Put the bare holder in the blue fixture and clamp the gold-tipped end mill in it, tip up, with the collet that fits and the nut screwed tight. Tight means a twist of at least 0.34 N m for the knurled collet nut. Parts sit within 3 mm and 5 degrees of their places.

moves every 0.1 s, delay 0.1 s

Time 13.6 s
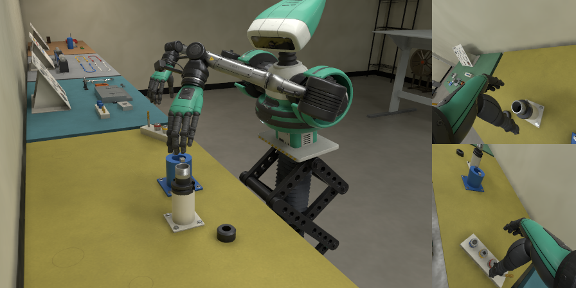C522 R449602625500600500459500409090t515494624i521599626m504600625r488600622l472600605e517573702 L482589469500600500525500597095t515509624i521399625m504398625r488398622l472398604e567557467

R501535500t500503500i500497500r500497500 L500550500500499501500t500495500m500505500r500505500e504514496
R501529500t500511501i500494501m500496500r500497500l500499500 L500549501t500490502i500505501m500503500l500503501
R501516500t501524499i500489501m500494500 L500544500t500498500i500501500m500502500l500499500
Rt500496499i500501499m500499500 L500537500l500501500
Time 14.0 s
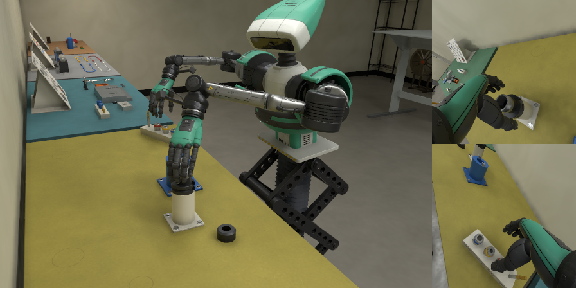C522 R450616625500600500459500409075t515505626i521594627m504596625r488596622l472595607e520574703 L481609469500600500524500597082t515500625i521404626m504403625r488403622l472402606e569563465

Rt500503500i500498500m500496500 L500523500l500502501
Rt499482498i500507498m500502500 L500509500l500502501
L500501500l501502501
Rm500502500 Ll501500500
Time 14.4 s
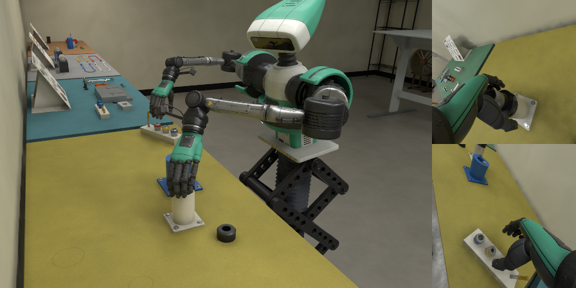C522 R450616625500600500459500409074t515505625i521593626m504594625r488596622l473593608e520574703 L481618469499600500524500597083t515502624i521404625m504403625r488403622l472403606e569567464

Ll500499500
hold
R500503500t501504500i500497500m500497500r500497500l500496501 Lt500496500i500503500m500503500r500503500l500507503
R499516501t501510500i500491500m500492500r500492500l500491501 L502499500t500491500i500508500m500508500r500508500l500510503
R499531501501500500500t500513500i500488500m500488500r500488500l499488501 L503499500501500499500t500487500i500512500m500512500r500512500l500511502
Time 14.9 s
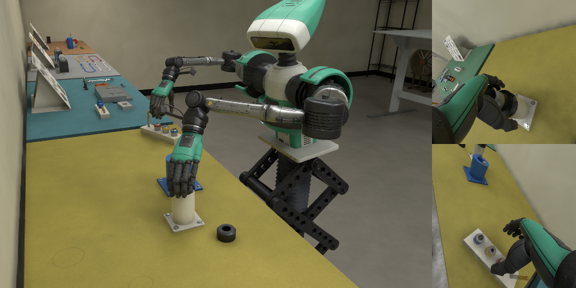C522 R450616625500600500459500409081t515499624i521595625m504595625r488595622l473591608e520574703 L481618469499600500524500597082t515502624i521405625m504404625r488404622l472404607e569567464

R499536501t500513500i500488500m500488500r500488500l499491500 Lt500488500i500512500m500512500r500512500l500511501
R500532500t500512500i500488500m500488500r500488500l499490499 L501499500t499488500i500512500m500512500r500512500l500512500
R501522500t500510500i500488500m500488500r500488500l500489500 Lt499500500m500512500r500512500l500512500
R501514500t500509500i500488500m500488500r500488500l500489500 Lt500492500i500503500m500501500r500503500l500499500
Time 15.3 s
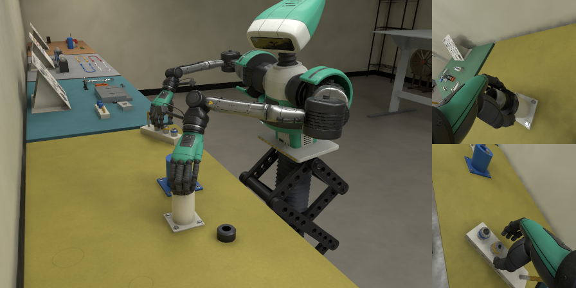C522 R449629625500600501459501409050t515514624i521580625m504580625r488581622l472577609e520574703 L482617469500600501524499597058t515490624i521417626m504417625r488418622l473420609e569567464

R500506500t500509500i500488500m500488500r500488500l500489500 Lt501474496i499511499m500504499
Rt500509500i500488500m500488500r500488500l500495500 Lt503456489i499518497m500507498
Rt500510500i500495500m500494500r500495500l500496500 Lt503455487i499522496m500511497
Rt500499500r500495500 Lt504455486i500526495m500515497r500502500l500501500
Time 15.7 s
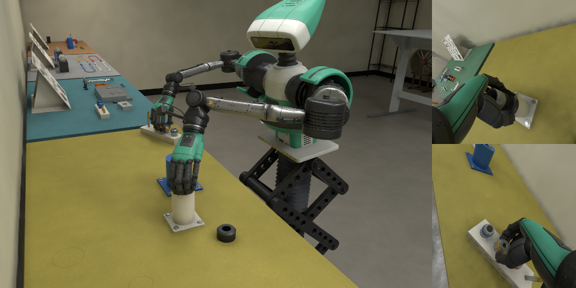C522 R449633626500600501459501409026t515525624i521566626m504565626r488565622l472564609e519574703 L482617469500600501525499597055t515488624i521418626m504417626r488422622l473420610e569567464

Rt501515496i499491497m500497498r500496500l501497500 Lm501516496r500503500l500503500
R501499500t503531488i499482493m500492496 L500498499
R501492500t505542481i499477491m500489495 L500491499500501500500
R500483500i499476491l500499500 L500481499500503501500t503456486r500506499
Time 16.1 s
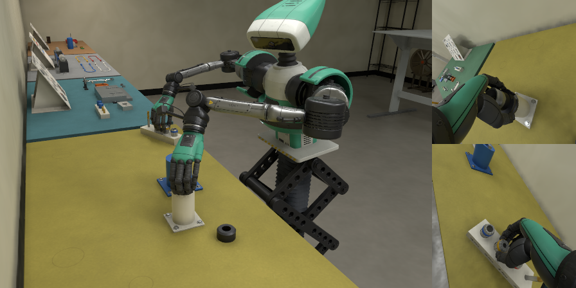C522 R449633626500600501459501409022t515527624i521565626m504564625r488560622l473561609e520574703 L482617469500600501524499597054t516487624i522418626m504417625r488423622l473422609e569567464

R500473499500499500500i499474489m501486494r500497500l500497500 L500465500499506501500e506486500
R501465499500498500500e500503501 L501452501499510501500
R501460496500496500500t504535484i497474490 L501440502500513500500
R501459491500495500500t505533485i493478491 L501438505500514500500i498527494r501503500
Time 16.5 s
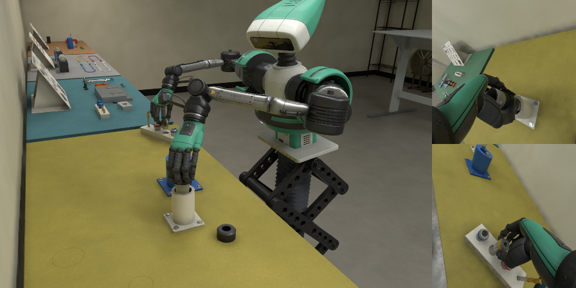C522 R449624625500600501460501408019t514530623i527563625m503564626r488557622l473559609e520574703 L482607469500600500532500595054t516487625i522418626m504417626r487425621l473422609e571563464

R500461482500495500500t506531487i492481492m501486494 L498441515500514501500
R500465476500496500500t507529489i493481493m501487495 L496451527500514500500e494482506
R499470470500495500500t506527490i496482493 L494467542500515500500r501502500e488485507
R499474466500495500500t505526491i498481494m502488496 L493482552500515500500e485488508
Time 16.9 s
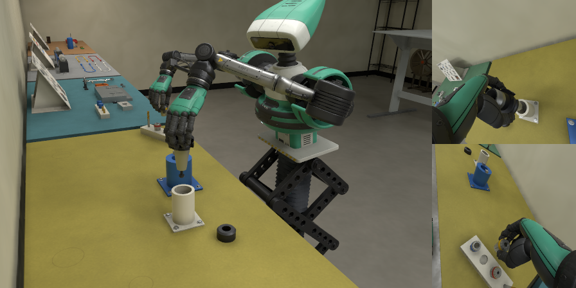C522 R449608618500600501466501406020t514529624i522564626m502564626r488556622l473558609e513574701 L481585474500600501550499587054t516487625i521418625m504417626r487425622l473422609e571557465

R500478462499495500500t503524492i498482494m502490496 L492493558500514500500e481491509
R500482461499496500500t502523492 L492496558500514500500e480491510
R500482460500496500500t501522493 L492496558500514500500
R500482460500495500500 L492499557500514500500
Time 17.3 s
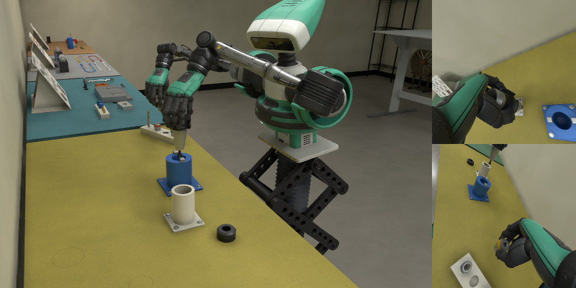C522 R449599603500600501473501404021t517528624i522565626m503563626r488556622l473558609e500572693 L478581496500600500567499575054t516487625i521418625m504417626r487425622l473422609e564553469

R500482460500495500500t501523492 L493510553500514500500
R500482461499495501500 L494522545500514500500
R500482460499496501500 L496537529501514500500e492513500
R500483462500496500500t501526491i499481493m502490496 L499547513501514500500e501519494
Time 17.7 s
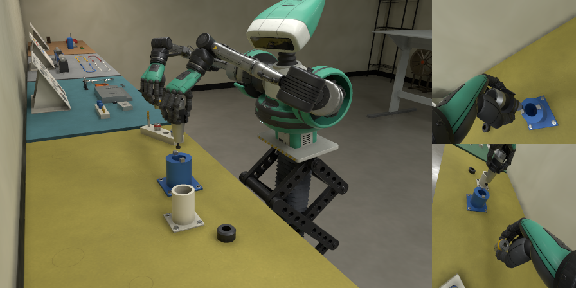C522 R448592586500600501479501402021t516528624i521564626m503563626r488556622l473558609e488569682 L475586518501600500580500560054t516487625i521418625m504417626r488425622l473422609e555553473

R501488475e487491480 L501547502500511501500e507520490
L501540499500508501500e506519492
R501497501499500501500 L501522500500505501500e504513495
L502508501e502506498
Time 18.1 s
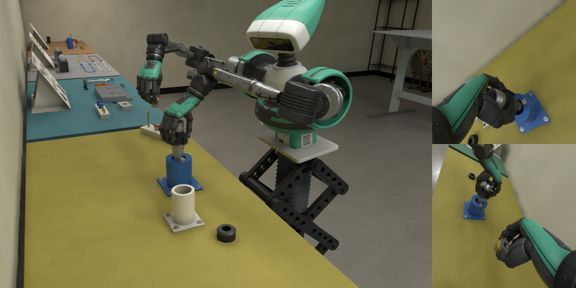C522 R448588575501600501483501401021t515528624i523564626m504564626r488556622l473558609e482565673 L474605521501600500589499546054t516487625i521418625m504417626r488425622l473423609e556561471

Le502499499
hold
hold
hold
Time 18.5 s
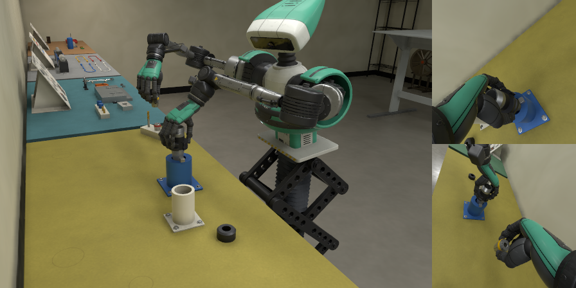C522 R448588576500600500483500401021t515528624i523564626m504564626r488556622l473558609e482565673 L474608522500600500590500544054t516487625i521418625m504417626r488425622l473423609e556562470

hold
hold
R502498501 L501496501
R502498501 L502496501
hold
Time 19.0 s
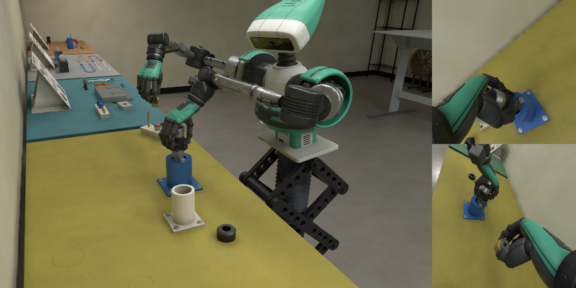C522 R448587576500600501483501401021t515528624i523564626m504564626r488556622l473558609e482566673 L474608521500600500590499544054t516487625i521418625m504417626r488425622l473423609e556562470

R501498501 L501496501
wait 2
L501500501500501499500
L502506500499503498500
L502510500499503498500
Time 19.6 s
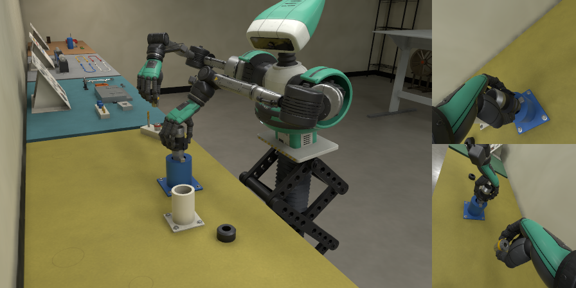C522 R448587576500600500483501401021t515528624i523564626m504564626r488556622l473558609e482565673 L474608522501600500590499544054t516487625i521418625m504417626r488425622l473423609e556562470

L502510500499502499500
L501507501
L501504501500498500500
L501502501500497500500
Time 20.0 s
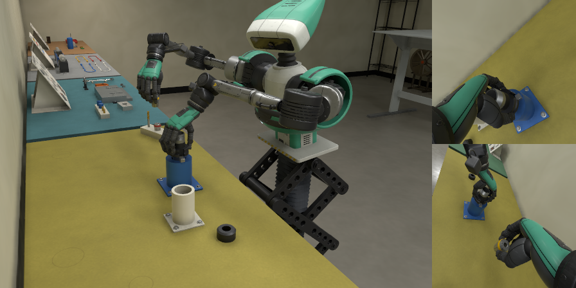C522 R448587576500600501483501401021t515528624i523564626m504564626r488556622l473558609e482565673 L475614521503600499591498541054t516487625i521418625m504417626r488425622l473423609e556564470

Ri497481493m501489495 L501501500500496500500
L501502500500497500500
L501500500500497500500
L501498501499497500500
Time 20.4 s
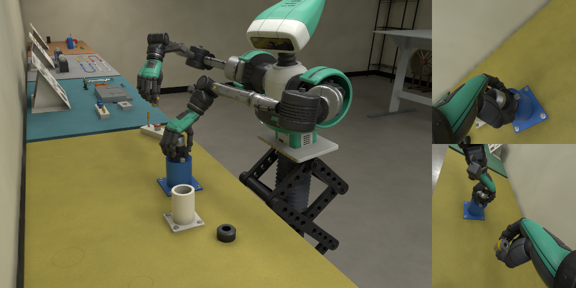C522 R448587576500600501483501401021t515528624i521564626m503563626r488556622l473558609e482565673 L475616521503600500589497545054t516487625i521418625m504417625r488425622l473423609e555565470

L501498501
L502499501
L502501501500501500500
L502501500500503500500
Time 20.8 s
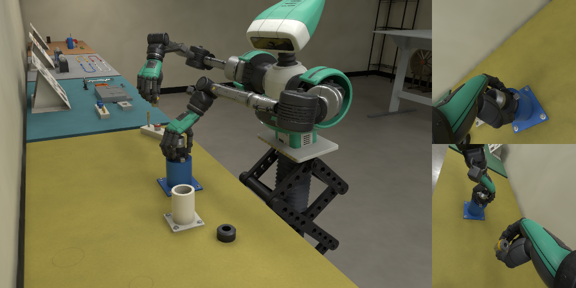C522 R448587576500600500483501401021t515528624i521564626m503564626r488556622l473558609e482565673 L475617522503600499588498547054t515487625i521418625m504417625r488425622l473423609e554565471

L502502500
L501502501500502500500
hold
hold
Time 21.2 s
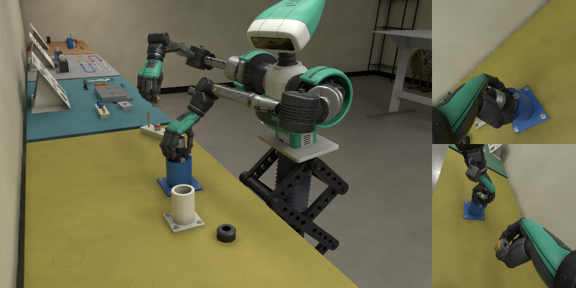C522 R448587576500600500483500401021t515528624i521564626m503564626r488556622l473558609e482565673 L475617521502600499589499545054t516487625i521418625m504417625r488425622l473423609e555566470

hold
L500497500500500500500
hold
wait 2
L501496500
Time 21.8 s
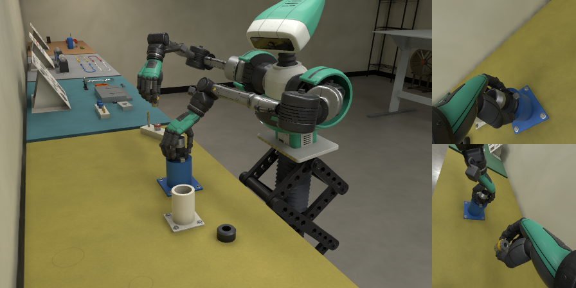C522 R448587576500600500483501401021t515528624i521564626m503564626r488556622l473558609e482566673 L475617521502600499590498544054t516487625i521418625m504417625r488425622l473423609e555566470

Lt502456486r501502499
hold
Rt501526491m502488495
L501500501t501468492i499519497m501511498r500503499
L501502501500500500500t500490499i500506500m500503500r500501500
L501504501500500499500t500501500i500499500m500499500r500499500l500499500
